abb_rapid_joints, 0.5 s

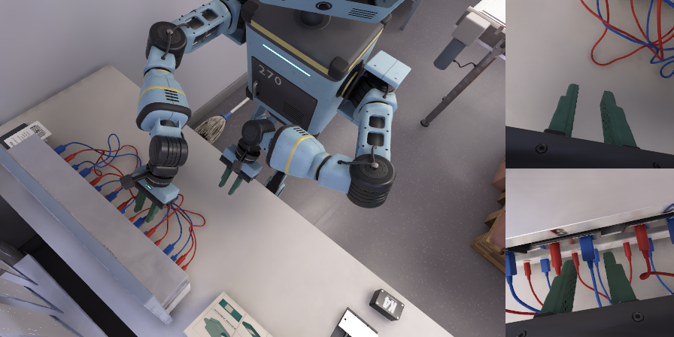R joints 112 4 -104 57 -102 65 -121, 677 -19 193, 51 0 -86, 1 -100 0, 32. L joints 115 27 -109 122 -121 77 -79, 452 80 146, 50 -1 -86, -1 -100 0, 27. Torso joints 488. Base. Camera 819 303 1008, -47 -21 -86, -62 77 15
T_ROB_R: MoveAbsJ [112.0,3.5,-104.4,57.5,-102.1,64.9,-120.7], vmax, fine, tool0;
T_ROB_R: g_MoveTo 31.8;
T_ROB_L: MoveAbsJ [114.5,26.8,-108.8,121.8,-120.9,76.9,-78.7], vmax, fine, tool0;
T_ROB_L: g_MoveTo 26.8;
Set_torso [488.3];
Set_base [0.0,0.0,0.0];

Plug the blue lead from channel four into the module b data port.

T_ROB_R: MoveAbsJ [120.6,19.9,-104.9,93.7,-105.3,71.8,-102.3], vmax, fine, tool0;
T_ROB_R: g_MoveTo 56.3;
